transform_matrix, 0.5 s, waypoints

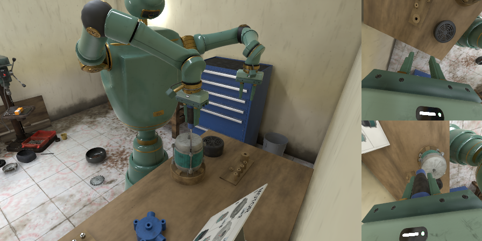R 436 -21 313, -2 8 -100, -97 -24 0, 29. L 391 337 312, 0 0 -100, -86 -50 0, 40. Base. Camera 971 -456 676, -72 52 -47, 58 82 1
right matrix: 0.240 -0.971 -0.021 0.436 -0.968 -0.240 0.078 -0.021 -0.081 0.002 -0.997 0.313; gripper: 0.029
left matrix: 0.504 -0.864 0.002 0.391 -0.864 -0.504 0.003 0.337 -0.002 -0.003 -1.000 0.312; gripper: 0.040
base: 0.000 0.000 0.000

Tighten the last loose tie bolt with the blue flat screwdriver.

right matrix: 0.963 -0.261 -0.072 0.434 -0.261 -0.965 0.015 -0.023 -0.073 0.004 -0.997 0.312; gripper: 0.019
left matrix: 0.504 -0.864 0.001 0.391 -0.864 -0.504 0.003 0.337 -0.003 -0.002 -1.000 0.312
